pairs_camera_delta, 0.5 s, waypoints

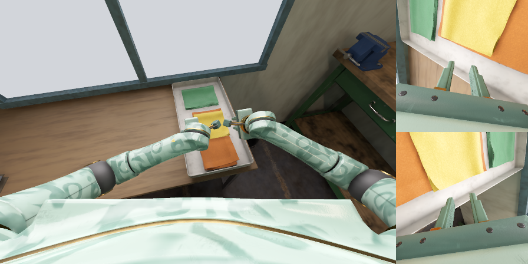R 166 -39 651, -14 -9 99, -17 -98 -11, 30. L -27 -5 631, -11 -10 99, 17 98 12, 30. Base. Head 0 60. Camera 1408, 0 -50 -87

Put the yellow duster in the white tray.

R: position x=-6 y=+21 z=-21 rotation rx=-2.0 ry=+0.2 rz=-0.1 grip=+48 | L: position x=-5 y=+17 z=-44 rotation rx=-4.1 ry=+1.0 rz=-0.4 grip=+48 | base forward=+0 left=+0 turn_left=+0.0
